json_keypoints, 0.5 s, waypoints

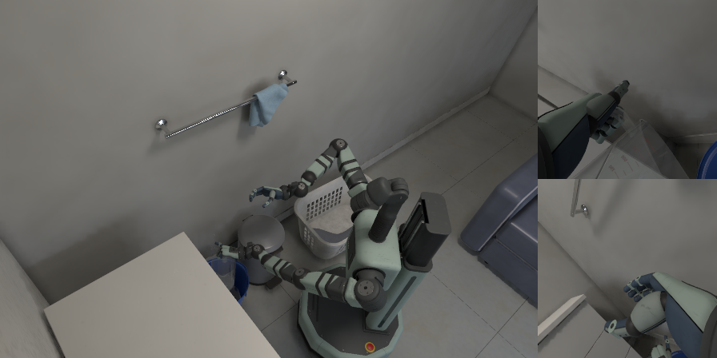R 531 -128 836, 51 86 -1, 86 -51 0, 55, tips 13 6 104, 18 73 105, 4 74 105, -10 74 102. L 695 -46 472, 64 22 -73, -76 8 -65, 0, tips 55 -80 67, 19 -34 51, 4 -38 49, -10 -36 43. Camera 472 939 2191, 2 -66 -75, -99 -11 8
{"right": {"points": [470.4, -230.9, 837.2, 498.9, -108.5, 835.9, 563.6, -146.6, 835.6], "thumb": [12.7, 5.8, 104.3], "index": [18.1, 73.3, 105.3], "middle": [3.9, 73.6, 105.0], "ring": [-10.1, 73.6, 101.9]}, "left": {"points": [617.4, -73.2, 559.8, 687.2, -45.4, 465.7, 702.4, -47.0, 478.6], "thumb": [55.2, -79.6, 66.8], "index": [18.8, -34.0, 50.8], "middle": [4.0, -38.4, 48.5], "ring": [-10.1, -36.3, 43.5]}}

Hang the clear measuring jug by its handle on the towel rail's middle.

{"right": {"points": [470.2, -230.8, 837.5, 498.7, -108.3, 836.0, 563.5, -146.4, 835.8], "thumb": [12.7, 5.9, 104.4], "index": [18.1, 73.1, 105.3], "middle": [4.0, 74.2, 105.5], "ring": [-10.2, 73.7, 101.9]}, "left": {"points": [618.9, -77.4, 560.0, 688.0, -48.0, 465.8, 703.2, -49.8, 478.6], "thumb": [54.2, -79.9, 67.2], "index": [19.3, -34.5, 48.7], "middle": [4.0, -39.5, 46.0], "ring": [-10.1, -37.6, 41.9]}}
